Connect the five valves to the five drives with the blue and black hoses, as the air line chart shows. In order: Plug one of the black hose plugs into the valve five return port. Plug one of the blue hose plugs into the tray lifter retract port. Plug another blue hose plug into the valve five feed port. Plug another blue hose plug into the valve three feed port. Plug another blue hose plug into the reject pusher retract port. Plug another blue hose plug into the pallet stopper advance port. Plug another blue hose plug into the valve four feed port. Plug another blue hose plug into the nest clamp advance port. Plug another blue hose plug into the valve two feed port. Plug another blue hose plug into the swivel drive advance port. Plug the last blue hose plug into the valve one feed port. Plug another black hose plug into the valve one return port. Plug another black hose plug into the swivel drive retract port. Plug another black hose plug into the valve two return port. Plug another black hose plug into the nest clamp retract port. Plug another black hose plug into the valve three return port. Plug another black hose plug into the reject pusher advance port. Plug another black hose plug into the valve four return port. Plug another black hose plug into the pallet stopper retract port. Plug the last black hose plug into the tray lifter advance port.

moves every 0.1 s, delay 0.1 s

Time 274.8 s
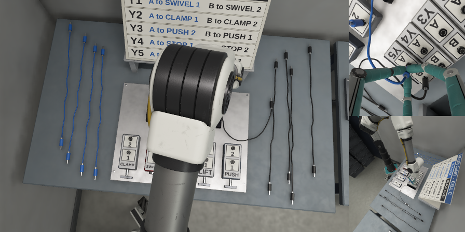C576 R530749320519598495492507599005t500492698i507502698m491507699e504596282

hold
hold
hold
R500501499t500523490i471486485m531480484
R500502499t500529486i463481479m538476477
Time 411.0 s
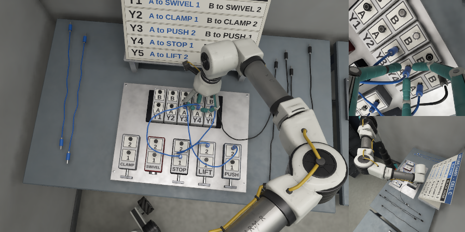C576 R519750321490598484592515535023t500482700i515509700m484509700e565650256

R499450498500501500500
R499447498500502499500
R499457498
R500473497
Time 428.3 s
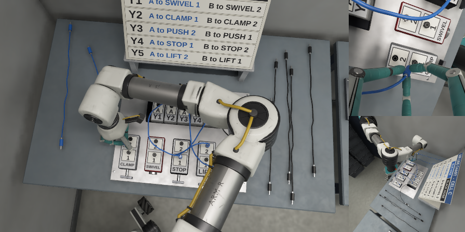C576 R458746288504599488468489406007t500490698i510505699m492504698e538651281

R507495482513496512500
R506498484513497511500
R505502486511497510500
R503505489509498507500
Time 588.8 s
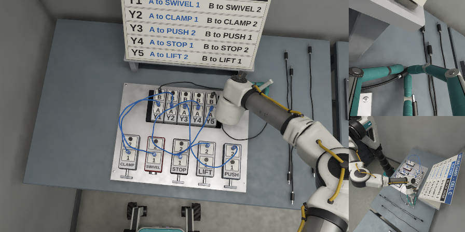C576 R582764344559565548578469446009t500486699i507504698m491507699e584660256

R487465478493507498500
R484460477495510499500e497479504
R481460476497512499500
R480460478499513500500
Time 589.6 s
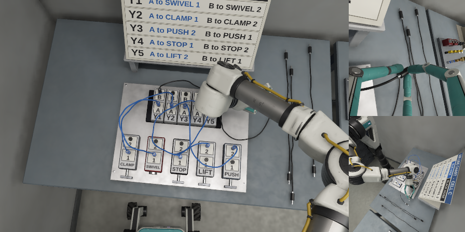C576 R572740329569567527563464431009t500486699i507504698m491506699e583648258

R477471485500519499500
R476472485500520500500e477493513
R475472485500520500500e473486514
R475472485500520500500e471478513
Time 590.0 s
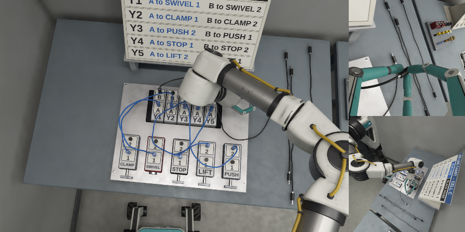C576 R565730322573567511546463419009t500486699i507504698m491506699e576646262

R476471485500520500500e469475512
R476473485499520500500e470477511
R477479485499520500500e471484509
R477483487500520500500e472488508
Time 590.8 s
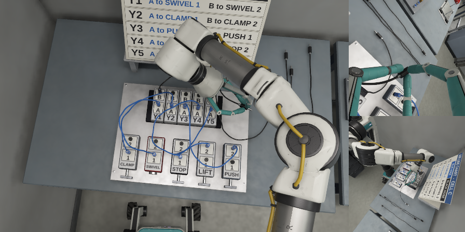C576 R550718311570567477505463407009t500486699i507504698m491506699e557634269

R478491488500520500500
R478491488500520500500e482502505
R478493487499519500500e482500504
R479492487500519500500e483496503
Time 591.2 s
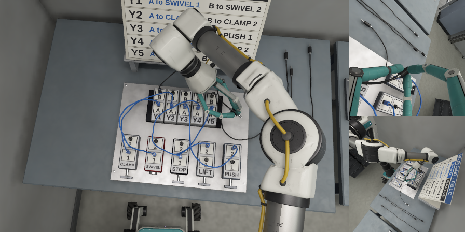C576 R542715306563567461483463409009t500486699i507504698m491506699e551634270

R480492487500520500500e484495502
R480494488500520500500e485498502
R480495490500520500500e486500502
R479497492500520500500e487502502
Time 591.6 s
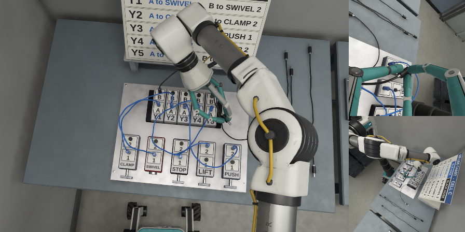C576 R534713301552567447462463415009t500486699i507504698m491506699e546632271

R479500492500520500500
R480501492500520500500e493508502
R480503491500520500500
R481502491500519500500
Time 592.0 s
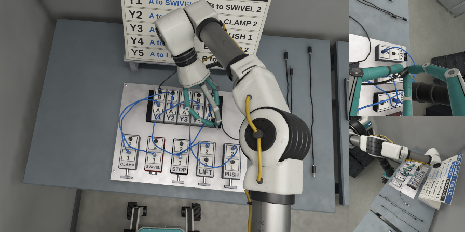C576 R527713298539567437444463426009t500486699i507504698m491506699e543633272

R480501491500519500500
R481501491500520500500e506509500
R481502490500520500500
R481502490500520500500
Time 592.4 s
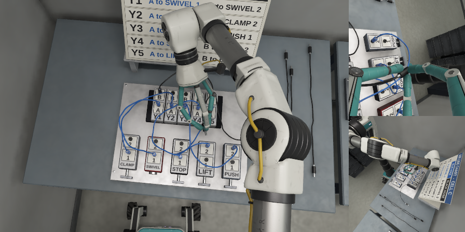C576 R519714295523567430428463441009t500486699i507504698m491506699e544636272

R480502491500520500500
R480502492500520501500
R480503492500520501500
R481505493500520501500
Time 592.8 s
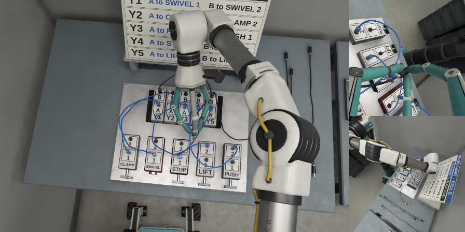C576 R512715292506567426417463459009t500486699i507504698m491506699e548637271

R482508493500520500500
R483510495500520500500
R483511496499520500500e521518496
R483512497500520500500
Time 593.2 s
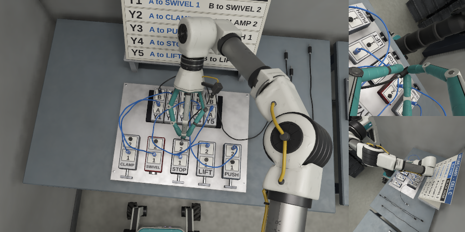C576 R505718291489567427409463480009t500486699i507504698m491506699e555639270

R482513497500520500500
R482511497500520500500
R481512496500520500500
R481513497500520501500e522516492
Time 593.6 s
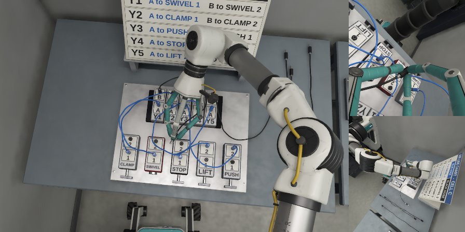C576 R498723290472567431407463501009t500486699i507504698m491506699e562643268

R482514498500520501500e523520490
R483518498500520501500
R484522498500520500500
R485530500500520500500
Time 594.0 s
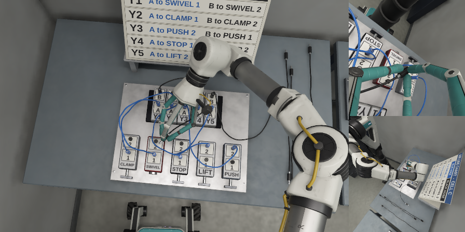C576 R491729290457567439410462523009t500486699i507504698m491506699e570648265

R487534503500520501500
R490537504500518501500
R492536504500516501500
R495529503500513501500
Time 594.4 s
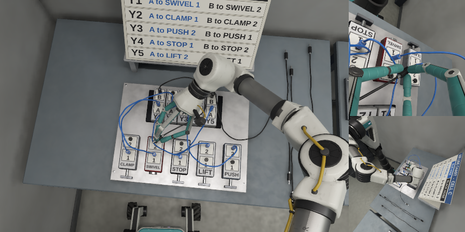C576 R486740292444566450418462542009t500486699i507504698m491506699e575655262

R496522502500510501500
R498512500500506500500
hold
hold
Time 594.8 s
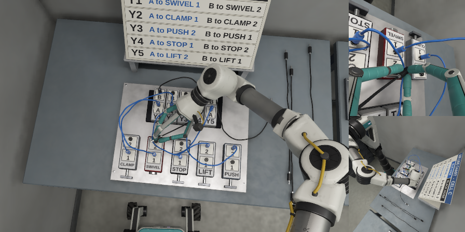C576 R485748294438565456423462551009t500486699i507504698m491506699e577660260

hold
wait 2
R499506498500504500500
R499512497500508500500t500502500m504496498
R500517496500510500500
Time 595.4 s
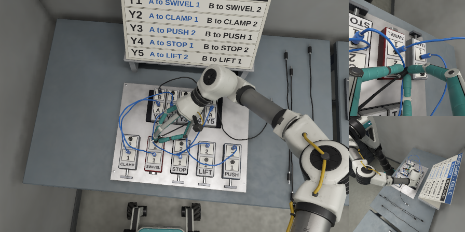C576 R485748294438566457423462552009t500486699i507504698m491506699e578661260

R500517497501509500500t500504499i499500500m504497499
R499513498501506500500
R498508499t500505499
R497505499t500503499i501501500m500497499
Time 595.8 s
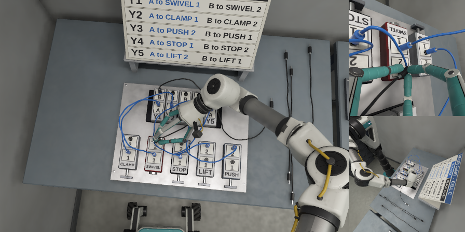C576 R485754293434566463429462559008t500486699i507504698m492507699e581664257

R497506498t500499500i505502501m496499500
Rt500497500i507503501m494501500
Rt500497500i505503501m494501500
Rt500497501i503501501m497501501
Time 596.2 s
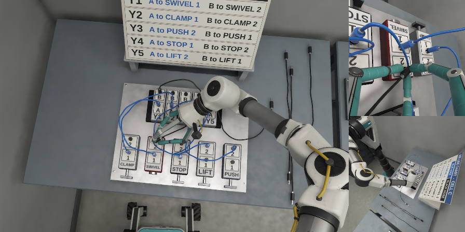C576 R484756293433566464430462560015t500486699i513507699m489507699e581665257

Rt500497501
Ri500500501
Ri499500500
Rt500496501
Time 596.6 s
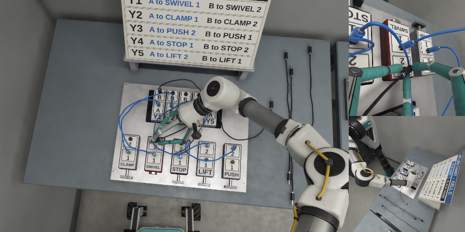C576 R484756293433566464430462560019t500485699i515509700m486508700e581665257

Rm499501500
hold
Rt500496501
Rm500499500
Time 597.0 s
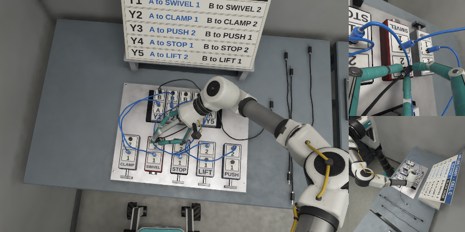C576 R484756293433566464430462560019t500485699i515508700m486509700e581665257

R499500497500502499500m500499500
R500498496500505499500t500498501i498499500m501499500
R502497495500509500500t500502499i495497498m504498498
R504497494500512500500t500505498i492495497m507496497
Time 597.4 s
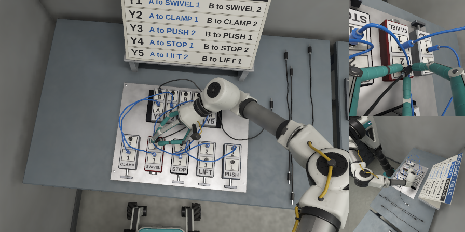C576 R484756293433566467432462562018t500484699i514508700m487508699e582664256

R504497495500512500500
R503498497500509500500t500502500i497498499m502499500
R501499498500506500500
hold
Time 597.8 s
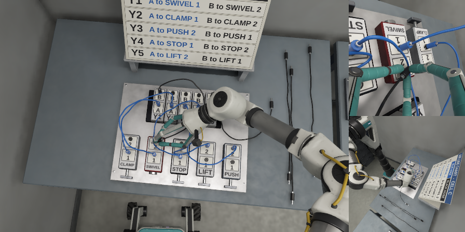C576 R485755293429566475440462570011t500487698i510506698m490506698e589663252

Rt500502500i497499500m503498500
Rm503498499
Rt500503499i497498499
Ri496498499m504497499
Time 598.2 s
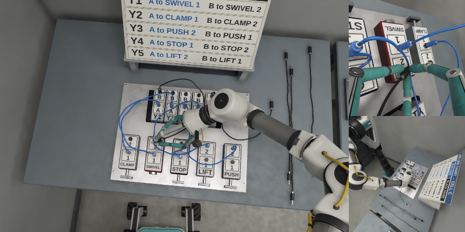C576 R485755293429566476441462571011t500487699i510506699m490506699e590663251

Ri497498499m502498499
Rt500501500i498499500
Rt500504499i495497498m505496498
Rt500508498i490494496m510493496
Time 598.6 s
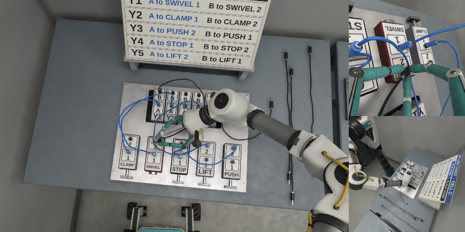C576 R485755293429566476441462571011t500488699i510506699m490506699e590663251

Rt500510497i487492495m513492495
R499498499t500510497
Ri487492495
R499496499m512492495
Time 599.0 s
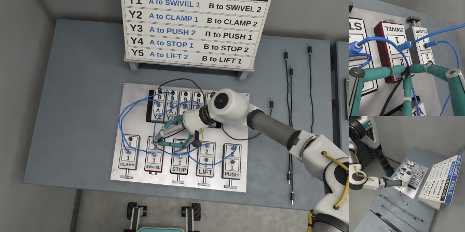C576 R485755293429566476441462571008t500489698i509506699m491506698e590663251

R499496499t500510497
hold
hold
hold
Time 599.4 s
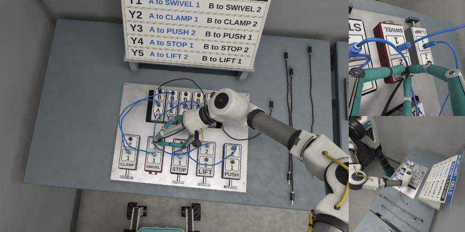C576 R485755292429566476441462571008t500490699i508506699m491506698e590663251

R500494499502497500500
R500489500504494499500
R500483501508491499500
R499481500510488498500
R498482500512486498500
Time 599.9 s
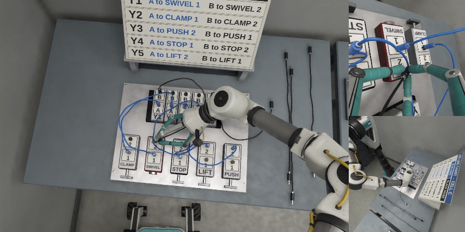C576 R486752293430567475437460567008t500490699i508506699m491506698e590661252

R498484500513484497500
R497487500513484497500
R497488500512484498500
R497489499512485498500
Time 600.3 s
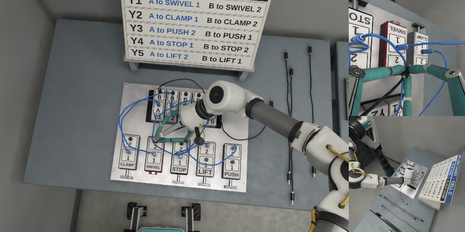C576 R486747293437573474426453548008t500489699i508506699m491506698e589655254

R498489499513485498500
R497489499513485497500
R496489500513485497500
R496491499512484497500
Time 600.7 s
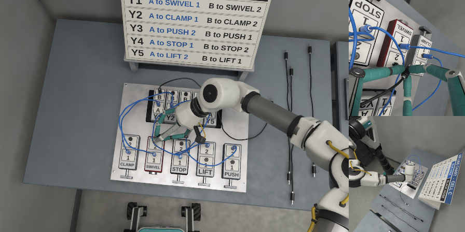C576 R486744293443578475418449527008t500489699i508506699m491506698e587651255

R496492499513484498500
R497494498513484498500
R497495498513485498500
R497496498513485498500
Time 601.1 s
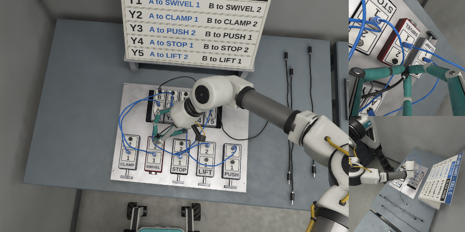C576 R485742293450583477414449503008t500489699i508506699m491506698e585647257

R496496498513485498500
R497496499513485497500
R497496498513485497500
R497497498512485497500
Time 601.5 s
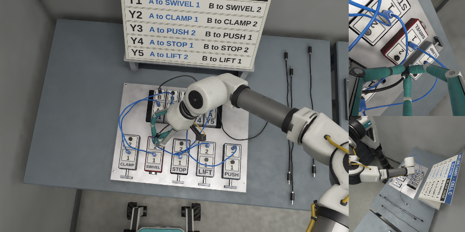C576 R485741293455587481415452480008t500489699i508506698m491506698e584644258

R497497498512485498500
R497497497513485498500
R497497498513485498500
R497496498513485497500e498488501
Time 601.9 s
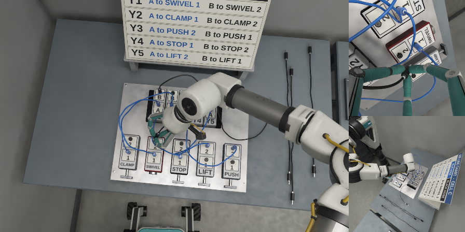C576 R485741293460591487419459459008t500489699i508506698m491506698e583641258

R497497498513485497500
R497497497513484497500
R497499496513484498500
R498499496513485498500
